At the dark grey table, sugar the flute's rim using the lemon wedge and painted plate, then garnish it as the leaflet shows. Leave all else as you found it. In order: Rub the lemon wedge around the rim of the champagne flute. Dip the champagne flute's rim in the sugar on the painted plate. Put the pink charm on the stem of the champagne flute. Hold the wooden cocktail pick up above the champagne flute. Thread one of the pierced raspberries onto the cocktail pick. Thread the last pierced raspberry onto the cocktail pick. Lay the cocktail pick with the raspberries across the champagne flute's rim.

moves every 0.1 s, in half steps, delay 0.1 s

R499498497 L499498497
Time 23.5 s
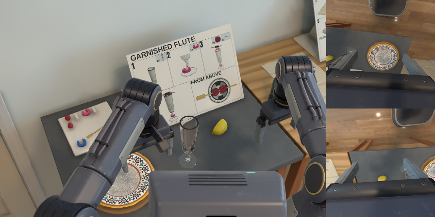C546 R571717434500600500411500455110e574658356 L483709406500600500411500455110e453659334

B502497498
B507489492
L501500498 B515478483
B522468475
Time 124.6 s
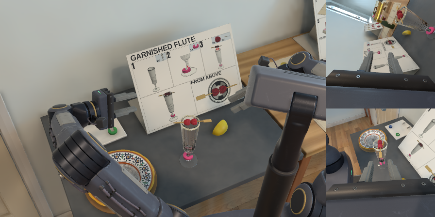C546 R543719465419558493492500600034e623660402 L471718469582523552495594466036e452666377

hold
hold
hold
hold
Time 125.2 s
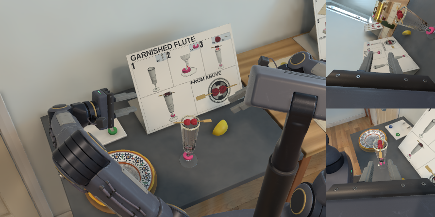C546 R543719465419558493492500600034e623660402 L471718469582523552495594466036e452666377

R501498498
done
